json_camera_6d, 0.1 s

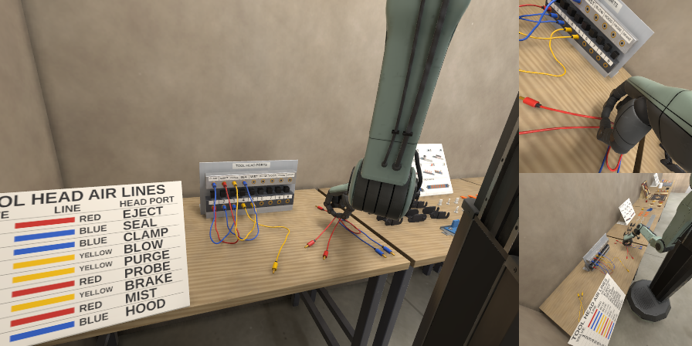R 291 165 879, -6 95 32, -52 -30 80, 0, tips 23 46 129, 28 62 131, 8 54 76, -14 52 67. Base. Camera 491, 6 -94 -32
{"arm": {"position": [0.291, 0.165, 0.879], "rotation": [-0.854, 0.113, -0.509, -0.517, -0.305, 0.800], "gripper": 0.000, "thumb": [0.023, 0.046, 0.129], "index": [0.028, 0.062, 0.131], "middle": [0.008, 0.054, 0.076], "ring": [-0.014, 0.052, 0.067]}, "base": [0.000, 0.000, 0.000]}

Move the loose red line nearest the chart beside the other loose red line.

{"arm": {"position": [0.304, 0.199, 0.899], "rotation": [-0.863, 0.124, -0.489, -0.502, -0.305, 0.809], "gripper": 0.000, "thumb": [0.023, 0.054, 0.125], "index": [0.027, 0.054, 0.126], "middle": [0.008, 0.054, 0.076], "ring": [-0.014, 0.052, 0.067]}, "base": [0.000, 0.000, 0.000]}
